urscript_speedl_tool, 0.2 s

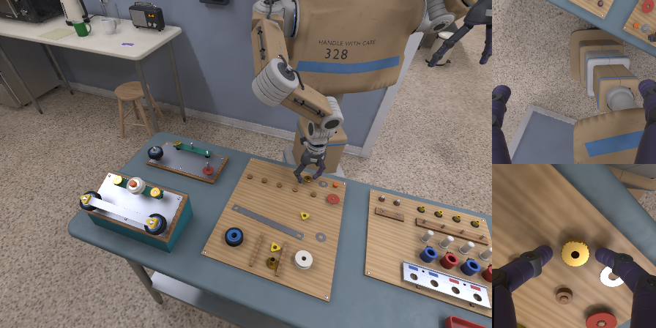R 235 748 665, 0 100 0, 95 0 32, 43, tips 0 -30 146, 0 29 146. L 576 312 702, 0 100 0, -99 0 -11, 126, tips 0 75 146, 0 -74 147. Base. Camera 1653, 0 71 70, 100 0 0

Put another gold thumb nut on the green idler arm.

speedl(in_tool([0.000, 0.000, 0.000, 0.00, 0.00, 0.00]), a=5) # right
rq_move(185) # right
set_thumb([0.000, 0.025, 0.000]) # right
set_index([0.000, -0.020, 0.000]) # right
speedl(in_tool([0.000, 0.000, 0.000, 0.00, 0.00, 0.00]), a=5) # left
rq_move(0) # left
set_thumb([0.000, 0.000, 0.000]) # left
set_index([0.000, 0.000, 0.000]) # left
set_base([0.000, 0.000, 0.00])
